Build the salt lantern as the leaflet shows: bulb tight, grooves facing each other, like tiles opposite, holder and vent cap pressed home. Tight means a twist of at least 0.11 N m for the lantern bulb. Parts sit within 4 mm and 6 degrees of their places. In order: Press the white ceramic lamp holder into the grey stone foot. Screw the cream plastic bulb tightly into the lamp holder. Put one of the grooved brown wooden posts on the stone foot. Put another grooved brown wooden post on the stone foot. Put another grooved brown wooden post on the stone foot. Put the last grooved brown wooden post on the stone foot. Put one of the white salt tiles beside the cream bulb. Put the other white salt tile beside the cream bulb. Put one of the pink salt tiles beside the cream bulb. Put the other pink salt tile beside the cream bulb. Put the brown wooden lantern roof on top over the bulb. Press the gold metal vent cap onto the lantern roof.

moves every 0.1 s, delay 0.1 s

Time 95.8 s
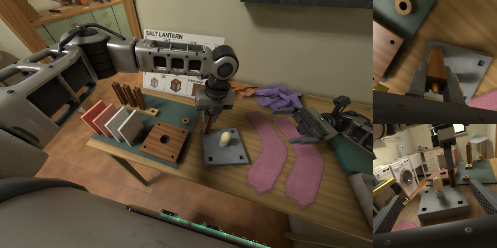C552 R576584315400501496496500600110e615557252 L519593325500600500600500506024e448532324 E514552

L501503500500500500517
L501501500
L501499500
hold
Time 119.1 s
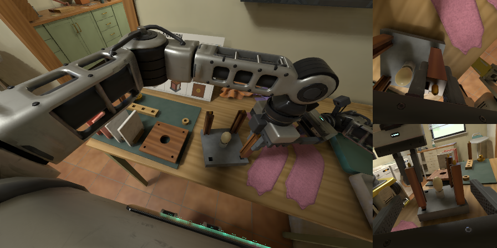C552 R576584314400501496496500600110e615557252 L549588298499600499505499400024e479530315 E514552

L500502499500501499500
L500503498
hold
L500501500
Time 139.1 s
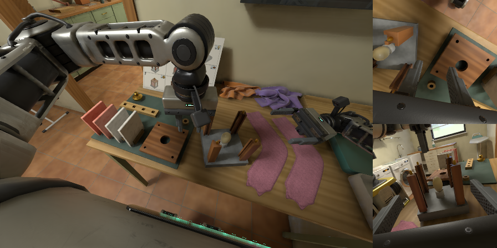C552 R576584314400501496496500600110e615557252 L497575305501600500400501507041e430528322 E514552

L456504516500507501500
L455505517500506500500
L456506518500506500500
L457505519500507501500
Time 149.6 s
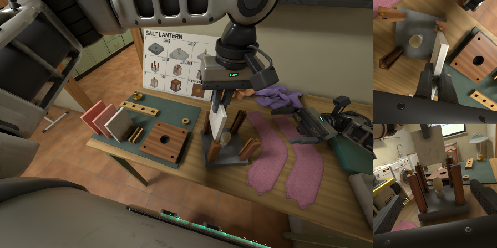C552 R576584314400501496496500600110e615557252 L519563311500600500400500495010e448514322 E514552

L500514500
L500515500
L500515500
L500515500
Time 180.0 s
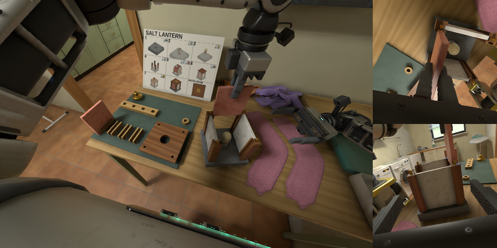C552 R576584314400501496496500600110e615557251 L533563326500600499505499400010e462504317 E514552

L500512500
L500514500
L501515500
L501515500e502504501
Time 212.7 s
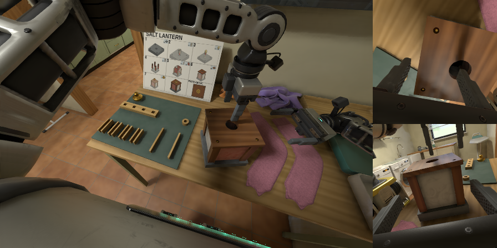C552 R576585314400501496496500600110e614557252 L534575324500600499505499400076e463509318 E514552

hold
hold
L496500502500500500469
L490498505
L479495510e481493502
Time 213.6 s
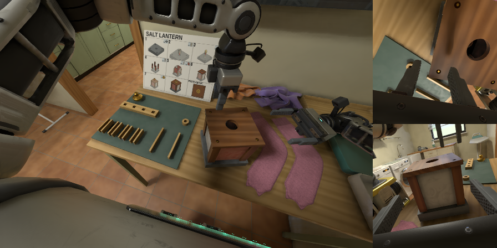C552 R576585314400501496496500600110e614557252 L519571331500600499505499400045e446507320 E514552

L457499525
L458505524
L459510523
L461510523
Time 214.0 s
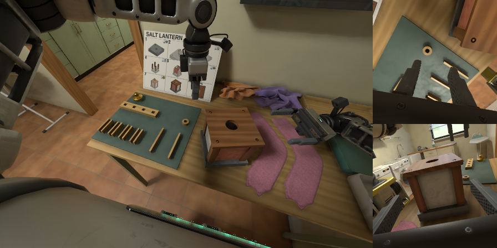C552 R576585314400501496496500600110e614557252 L500572342500600499505499400045e430509319 E514552

L462508523e475505495
L462508525e478504495
L462508527e481507496
L461508527e481508495
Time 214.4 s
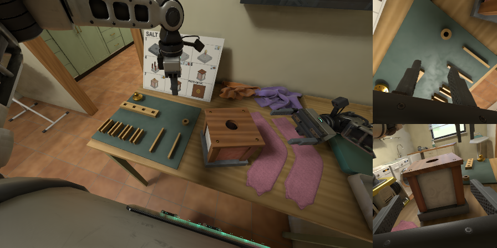C552 R576585314400501496496500600110e614557252 L483576353500600499505499400045e420512317 E514552

L460507527e483508495
L459507528e486508496
L459508527e488509497
L460509526e491508498
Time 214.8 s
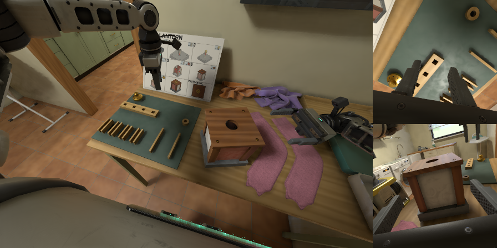C552 R576585314400501496496500600110e614557252 L467579364500600499504499400045e415515316 E514552

L461509526
L462509526
L463509527
L464509526
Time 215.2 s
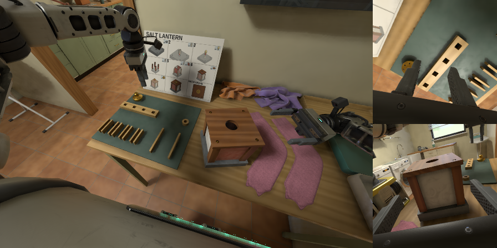C552 R576585314400501496496500600110e614557252 L450583376500600499505499400045e412519315 E514552

L466511524
L472514519
L480517513
L490519507
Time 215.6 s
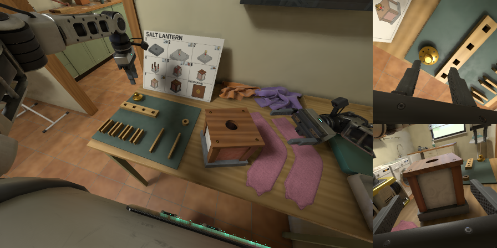C552 R576585314400501496496500600110e614557252 L434589386500600499505499400045e416526318 E514552

L497520503
Re500501500 L499520502e504506502
L499520501
L500519501
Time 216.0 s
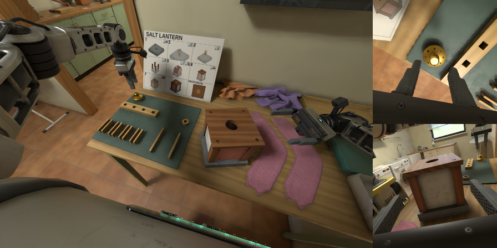C552 R576585314400501496496500600110e614558252 L432597388500600499505499400045e417529319 E514552

L501517499
L501512499
L500507499
L500503500
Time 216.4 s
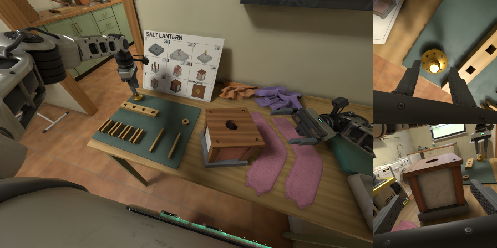C552 R576585314400501496496500600110e614558252 L432604388500600499505499400045e418532319 E514552

hold
hold
hold
L499501500500500500491
L498502500
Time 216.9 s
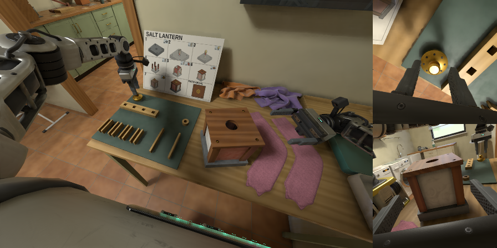C552 R576585314400501496496500600110e614558252 L432605388500600499505499400045e418533319 E514552

L497505500
L496507500
L497509500
L499509500
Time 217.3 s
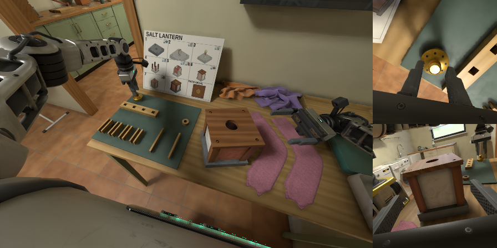C552 R576585314400501496496500600110e614558252 L431607388500600499505499400036e418534319 E514552

L500509500
L500508500
L501506500
L500504500
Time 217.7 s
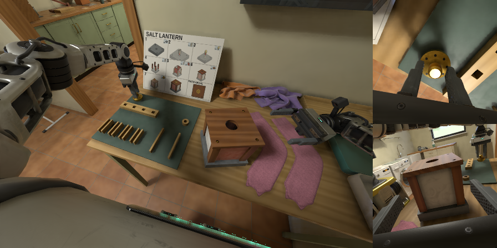C552 R576585314400501496496500600110e614558252 L430611388500600499505499400036e419537319 E514552

hold
hold
hold
L500500500500500500464
hold
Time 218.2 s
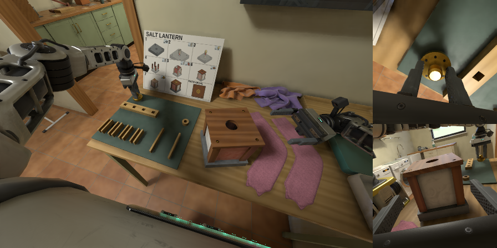C552 R576585314400501496496500600110e614558252 L430612388500600499505499400036e420537319 E514552

hold
hold
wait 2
L500498499
L500495499
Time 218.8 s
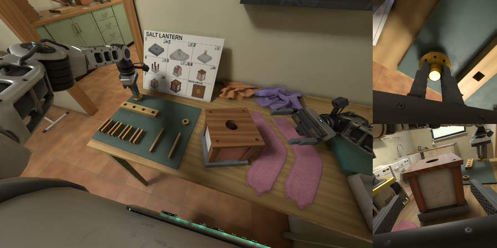C552 R576585314400501496496500600110e614558252 L430612388500600499505499400021e420537319 E514552

L500489500
L500485500
L501481500
L502479499
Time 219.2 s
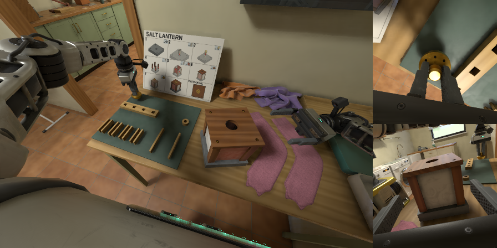C552 R576585314400501496496500600110e614558252 L430607387500600499505499400021e418535319 E514552

L506479495
Re500500499 L513481489e489483495
L521482484e489481495
L527482481
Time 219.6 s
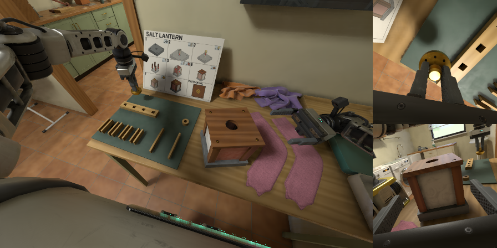C552 R576585314400501496496500600110e614558252 L435598384500600500505500400021e414529317 E514552

L531481478
L534481475
L533482474
L531482474
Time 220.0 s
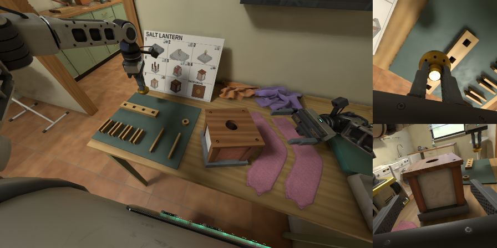C552 R576585314400501496496500600110e614558252 L449590374500600500505500400021e410522315 E514552

L531482475e502486499
L532482477
L532482477
L532482476
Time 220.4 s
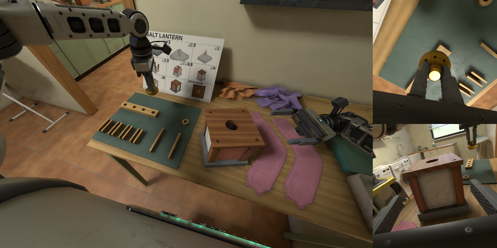C552 R576585314400501496496500600110e614558252 L464581362500600500505500400021e411516314 E514552

L531482477
L532482478e514487503
L532482476e515484502
L532483472
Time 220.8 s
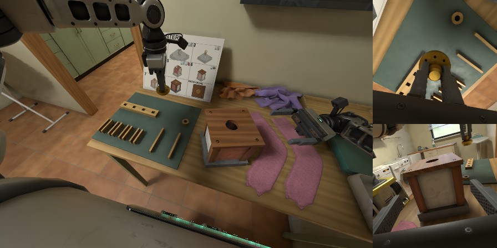C552 R576585314400501496496500600110e614558252 L477574353500600500505500400021e415512315 E514552

L532484473
L533485475
L532488478
L530493480
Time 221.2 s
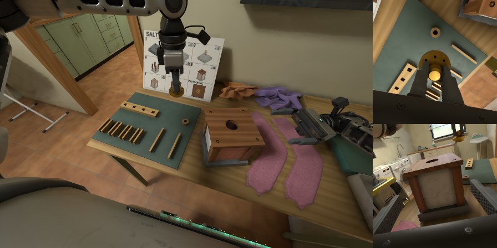C552 R576585314400501496496500600110e614558252 L491567341500600500505500400021e422506316 E514552

L528497480e522493503
L528500480e523493502
L528501481e524495502
L529502482
